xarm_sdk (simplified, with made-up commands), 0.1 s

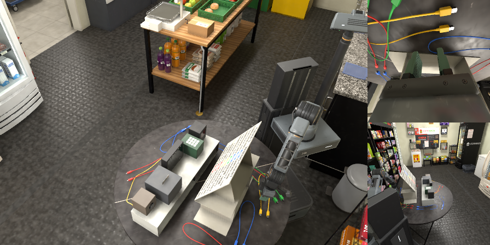R 346 -402 112, -7 -11 -99, 87 -49 -1, 36. Base. Camera 1018 -1087 1535, -66 22 -72, 31 95 1
arm.set_servo_cartesian([345.8, -401.9, 112.4, -179.4, 7.5, 60.4])
arm.set_gripper_position(327)
base.move(0.0, 0.0, 0.0)

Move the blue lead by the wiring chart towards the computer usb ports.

arm.set_servo_cartesian([346.2, -407.1, 105.3, -179.6, 7.9, 51.4])
arm.set_gripper_position(273)
